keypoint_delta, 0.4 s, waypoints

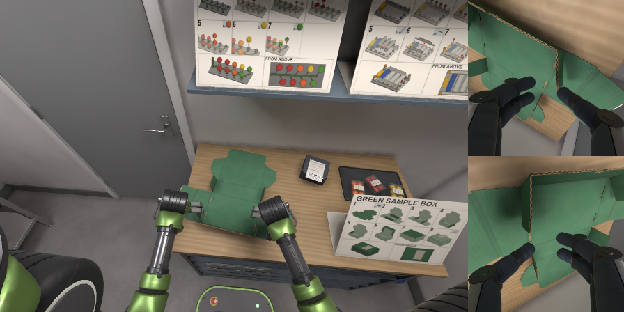R 107 830 320, -34 87 36, -90 -41 15, 28, tips 0 -23 146, 12 22 147, -12 22 147. L -162 831 343, 39 87 30, -91 41 0, 28, tips 0 23 145, 12 -22 146, -12 -22 147. Base. Head 5 53. Camera 1832, 0 80 60, 100 0 0

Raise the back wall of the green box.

R485478667541518411525537410t500497500i500503500m500504500 L541479661447517421462535418t500502500i500498500m500497500 B500500500
